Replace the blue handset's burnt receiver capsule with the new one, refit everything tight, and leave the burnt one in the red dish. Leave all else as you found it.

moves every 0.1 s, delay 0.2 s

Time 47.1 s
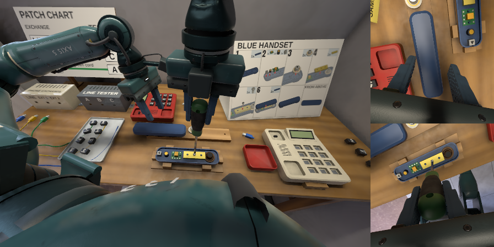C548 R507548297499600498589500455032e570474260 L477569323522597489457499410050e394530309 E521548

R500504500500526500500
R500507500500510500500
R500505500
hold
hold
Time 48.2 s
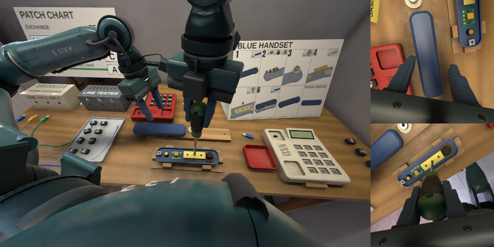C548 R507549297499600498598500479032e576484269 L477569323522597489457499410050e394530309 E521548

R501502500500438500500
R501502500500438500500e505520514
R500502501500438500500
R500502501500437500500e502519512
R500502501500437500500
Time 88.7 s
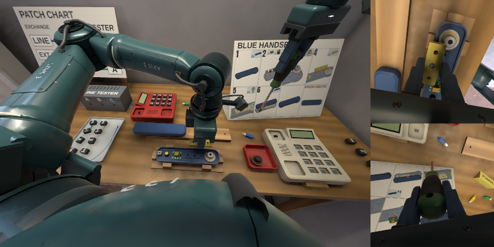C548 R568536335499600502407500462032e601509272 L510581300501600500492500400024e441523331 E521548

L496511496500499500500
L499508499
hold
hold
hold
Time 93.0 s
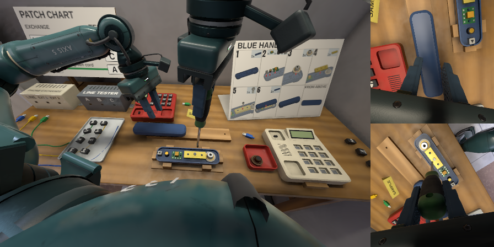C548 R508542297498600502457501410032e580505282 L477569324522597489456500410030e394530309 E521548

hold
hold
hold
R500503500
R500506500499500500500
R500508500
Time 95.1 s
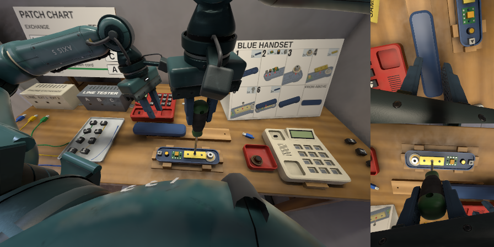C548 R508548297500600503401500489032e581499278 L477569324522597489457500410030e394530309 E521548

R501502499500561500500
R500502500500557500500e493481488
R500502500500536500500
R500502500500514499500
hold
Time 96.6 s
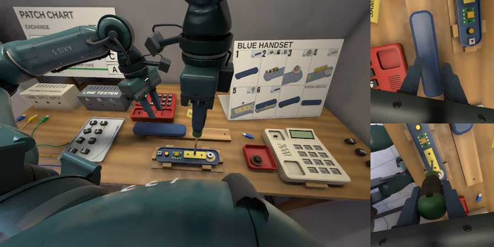C548 R508549297502600498543501590032e572478264 L477569324522597489457500410030e394530309 E521548

R500502500501562500500e496495494
R500502501501562500500e500499498
R500502501500561500500e503502502
R500502501500556500500e505503503
R500501500501546500500e504502501
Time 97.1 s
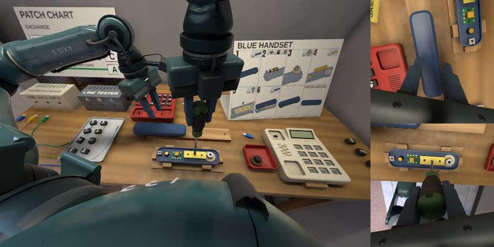C548 R507549297500600497600500501032e570475262 L477569324522597489457500410030e394530309 E521548

R500498500501527500500e504502501
R500494500500507500500
R500493500500478500500
R500497500500453500500
R500500500499441500500
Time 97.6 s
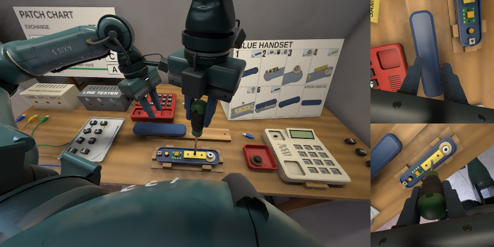C548 R507547297499600498589500454032e573477263 L477569324522597489457500410030e394530309 E521548

R500500500499439500500e508521518
R500500500500438500500
R500500500500438500500e505518514
R501501500499439500500
R500501500499439500500e503518513
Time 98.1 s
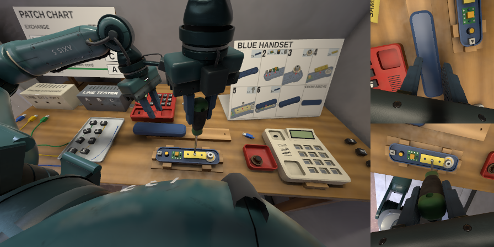C548 R508547297501600498582500557032e577489273 L477569324522597489457500410030e394530309 E521548

R500500500500439500500e502513509
R500500499500439500500
R501500499500439500500e503516509
R501500500499439500500
R500500501499439500500e502517509
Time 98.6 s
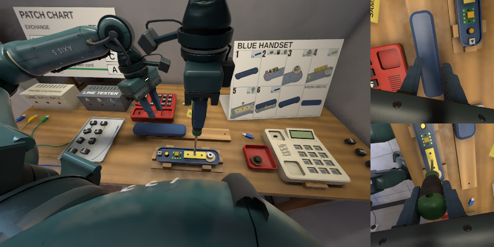C548 R508547297503600500496500600032e579496277 L477569324522597489457500410030e394530309 E521548

R499500501500439500500
R500500500500439500500
R500500500500438500500e501518507
R500500500499438500500e502507502
R499500500499439500500e502503501
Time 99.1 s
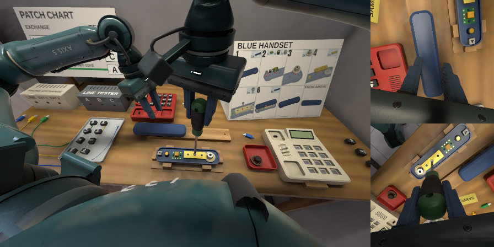C548 R508547297501600502405501530032e580508283 L477569324522597489456500410030e394530309 E521548

R499500500500439500500e502503501
R500501500500440501500e502503500
R500500500499446501500
R500500500499456500500e500508503
R500504500500473500500
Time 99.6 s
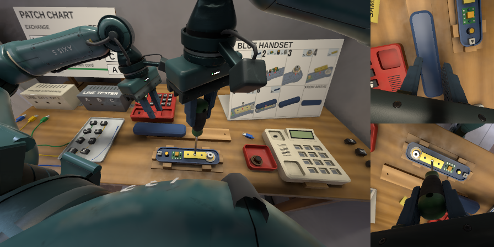C548 R508547297499600502430500429032e581510284 L477569324522597489457500410030e394530309 E521548

R500507500
hold
hold
R500502500500525500500
R500502500500550500500e501485494
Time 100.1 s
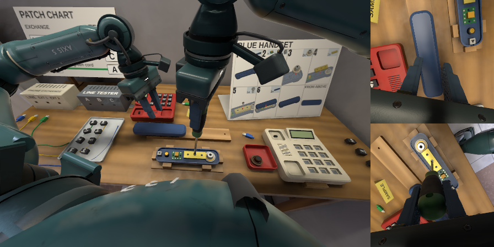C548 R508548297498600501457500410032e581512284 L477569324522597489457500410030e394530309 E521548

R500502500500561500500
R500502500500563499500
R500502499500562499500e498482492
R500502499500563500500
R501502499500563500500e497480490
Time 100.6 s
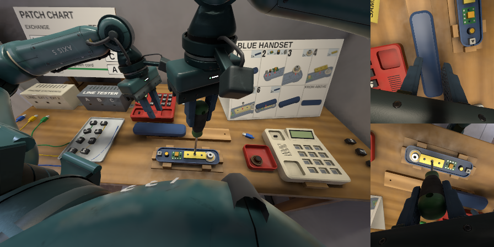C548 R508548297499600502406500467032e581506282 L477569324522597489456500410030e394530309 E521548

R500502500500563500500
R500502500500562500500e494479490
R500502500500562499500
R500502499500562500500e493480488
R500502499500563500500
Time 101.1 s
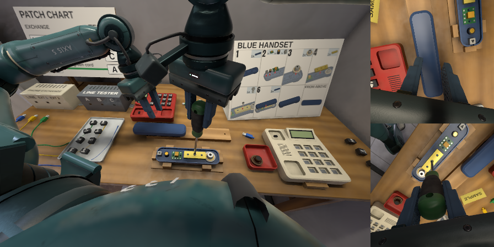C548 R508549297502600501438500578032e579493276 L477569324522597489457500410030e394530309 E521548

R499502500500563500500e491480486
R499502500500562499500
R499502500500562499500e489479485 L500500500
R500502500501563500500
R500502500501563500500e488480482
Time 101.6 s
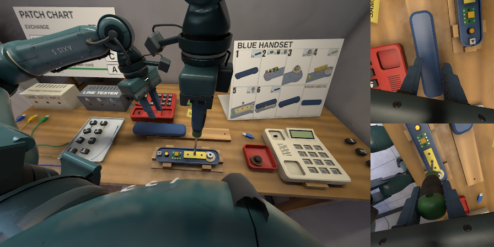C548 R508548297503600498543500590032e574483268 L477569324522597489457500410030e394530309 E521548

R500502500501562500500
R499502501500562499500
R500502501500561499500e494493493
R500502500501555500500e503502501
R500501500501545500500
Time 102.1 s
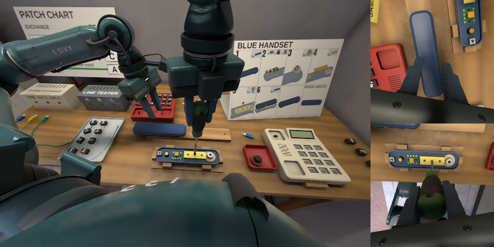C548 R507549297500600497599500511032e570476262 L477569324522597489457500410030e394530309 E521548

R500498501500527500500
R500494500500507500500
R500494500501477500500
R500497500500452500500
R500500500499441500500e511520521
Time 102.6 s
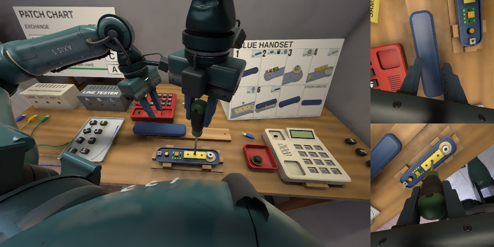C548 R507547297499600498589500454032e571476261 L477569324522597489457500410030e394530309 E521548

R500500500499439500500
R500500500500439500500e508519517
R501500500500439500500
R501500500500439500500e506519514
R500500500499439500500
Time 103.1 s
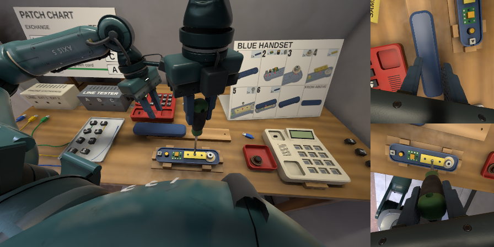C548 R507547297501600498583500556032e577487271 L477569324522597489457500410030e394530309 E521548

R500500499499439500500e503518512
R500500500500439500500e502513508
R500500500500439500500e503512507
R500500500500439500500
R500501500499439500500e503518510
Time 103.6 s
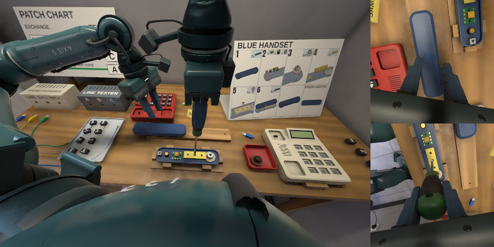C548 R508547297503600500486500599032e579495277 L477569324522597489457500410030e394530309 E521548

R500501500499439500500
R500500500500438500500e502519509
R500500500500438500500
R500500500500439500500e501517507
R499500500499439500500e502506502
